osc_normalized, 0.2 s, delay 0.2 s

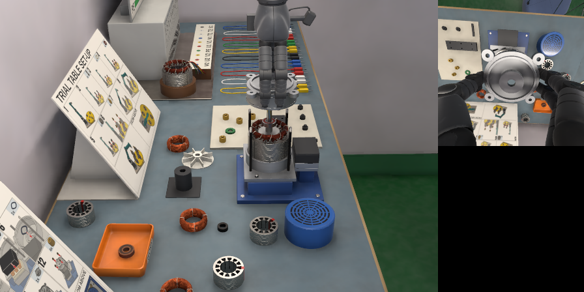R 661 -174 259, -1 0 -100, -34 94 0, 96, tips 0 -60 176, 15 59 178, -15 58 178. Base. Camera 383 782 727, 33 -78 -53, -93 -37 -3

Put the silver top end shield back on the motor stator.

[-0.002, -0.006, -0.123, 0.000, 0.000, 0.000, -0.07, 0.000, 0.000, 0.000, 0.000, 0.000, 0.000, 0.000, 0.000, 0.000, 0.000, 0.000, 0.000]
